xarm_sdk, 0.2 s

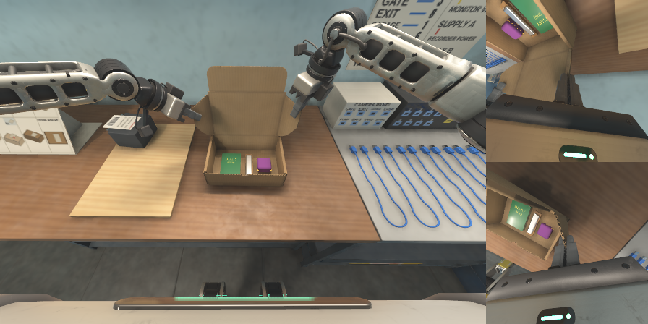R 537 -159 195, 12 18 -98, 66 -75 -5, 2. L 537 142 183, 46 -49 -74, 69 72 -5, 2. Base. Head 0 52. Camera 115 0 494, 62 0 -79, 0 -100 0
right.set_servo_cartesian([536.9, -158.9, 195.3, -177.0, -11.9, 41.1])
right.set_gripper_position(17)
left.set_servo_cartesian([537.0, 142.1, 182.9, -176.4, 42.1, 138.8])
left.set_gripper_position(16)
base.move(0.0, 0.0, 0.0)
head.move(-0.1, 51.9)

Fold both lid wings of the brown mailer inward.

right.set_servo_cartesian([532.7, -152.4, 196.3, -177.6, -11.5, 32.2])
right.set_gripper_position(4)
left.set_servo_cartesian([531.8, 135.6, 183.2, -176.8, 41.2, 147.5])
left.set_gripper_position(2)
